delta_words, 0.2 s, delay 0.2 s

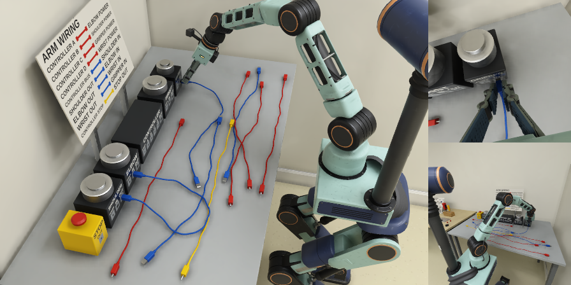R -107 996 1431, -47 87 11, 23 0 97, 13. Base. Camera 1055, 0 68 73, 100 0 0

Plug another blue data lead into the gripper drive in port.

R left 11 down 2 away 2 tipleft 1 close 13 B500500500
